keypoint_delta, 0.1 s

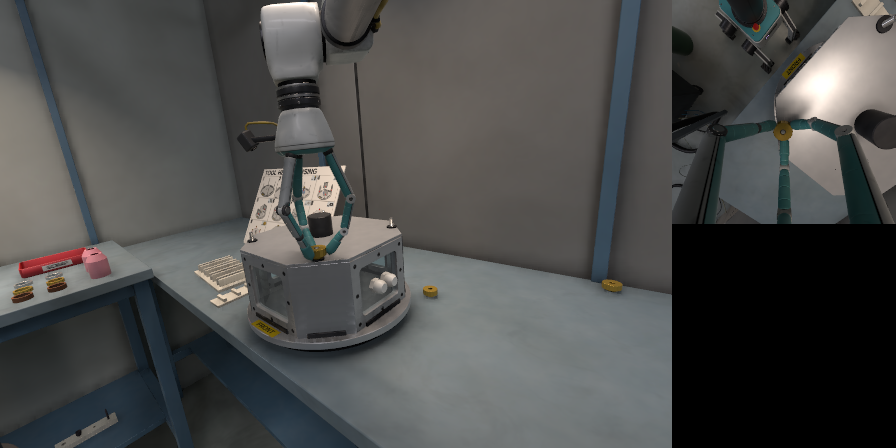R -44 150 452, 0 100 0, 53 0 85, 24, tips 0 -20 199, 16 8 199, -15 9 199. Base. Camera 328, -3 25 97, 99 10 0

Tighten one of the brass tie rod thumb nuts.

R500500498498501529503500475t500525491i469484486m529481486 B500500500
